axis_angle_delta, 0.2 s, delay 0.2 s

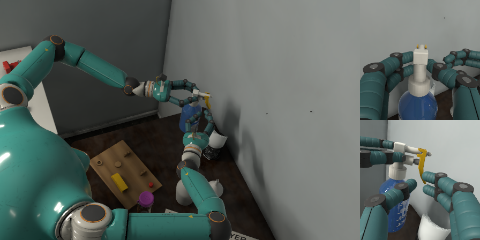R 628 -50 978, 80 61 -2, 59 -76 27, 8, tips 0 -13 145, 12 11 147, -12 11 146. L 647 27 1000, 69 -72 8, -73 -69 0, 13, tips 0 16 145, 12 -15 146, -12 -14 146. Base. Camera -138 -643 2300, 42 39 -82, 78 -62 11

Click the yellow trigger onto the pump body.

right position: -8.2 0.3 -0.7; rotation: 0.50 0.84 -0.18 36.8; gripper: 1.9; thumb: 0.0 -0.5 0.0; index: 0.0 0.6 0.0; middle: 0.0 0.6 0.0
left position: -2.2 1.8 0.4; rotation: -0.68 -0.55 -0.48 0.1; gripper: 0.0; thumb: 0.0 -2.7 -1.4; index: 0.0 2.7 -1.4; middle: 0.0 2.3 -1.1
base: 0.0 0.0 0.0
